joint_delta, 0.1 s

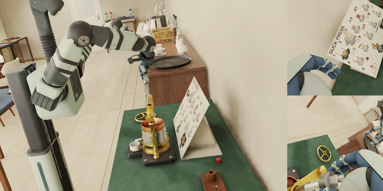R joints 143 11 32 91 -17 -54 -70, 455 2 382, 1 -1 -100, -25 97 -1, 25, tips 13 19 104, 20 57 105, 5 56 105, -9 36 47. L joints 167 72 36 106 67 -21 -80, 453 371 379, 0 0 -100, -91 42 0, 44, tips 13 -11 105, 20 -67 105, 6 -68 105, -8 -34 56. Torso joints 727. Base. Camera 517 -1233 759, -6 94 -34, 99 1 -15

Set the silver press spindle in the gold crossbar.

R498498499502500504499485t501520494i499491498m500490496r500500500 Lt501500500m500500500r500500500 B500500500
